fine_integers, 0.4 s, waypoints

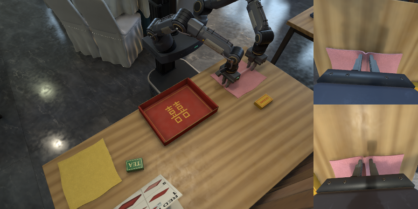R 600 -89 796, 0 0 -100, -100 1 0, 19. L 600 125 796, 0 0 -100, 100 0 0, 20. Base. Camera 1003 -778 1706, -49 26 -83, 57 82 -8
60018,-8917,79646,-22114,22243,18,1948,60003,12514,79606,22179,22221,30,2028,0,0,0

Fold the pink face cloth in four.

60046,-8904,79319,-22115,22252,19,1547,59972,12527,79250,22204,22249,-3,1353,0,14,0
